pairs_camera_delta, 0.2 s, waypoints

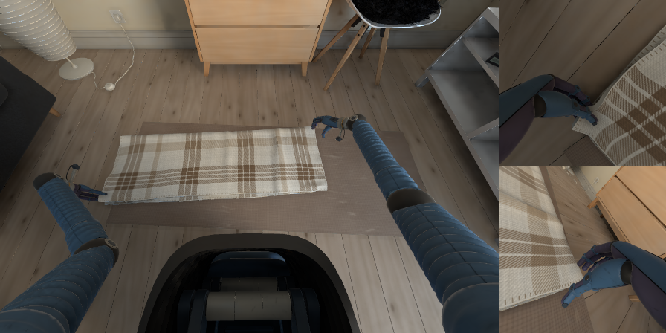R 429 -214 1081, -12 30 95, -69 -71 14, 67, tips 15 0 143, 23 83 142, 6 83 142, -11 84 138. L -806 152 959, 61 34 72, 79 -24 -56, 7, tips 15 -28 144, 24 -50 143, 6 -50 142, -11 -47 137. Camera 981, 1 -42 -91

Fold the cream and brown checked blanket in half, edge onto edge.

R: position x=+0 y=+0 z=+0 grip=+1 thumb thumb_x=+0 thumb_y=+0 thumb_z=+0 index index_x=+0 index_y=+0 index_z=+0 middle middle_x=+0 middle_y=-1 middle_z=+0 ring ring_x=+0 ring_y=+0 ring_z=+0 | L: position x=-2 y=+0 z=-1 rotation rx=-0.1 ry=-7.9 rz=+3.1 grip=+18 thumb thumb_x=+0 thumb_y=+7 thumb_z=+0 index index_x=-1 index_y=-13 index_z=-1 middle middle_x=+0 middle_y=-13 middle_z=+0 ring ring_x=+0 ring_y=-10 ring_z=-1
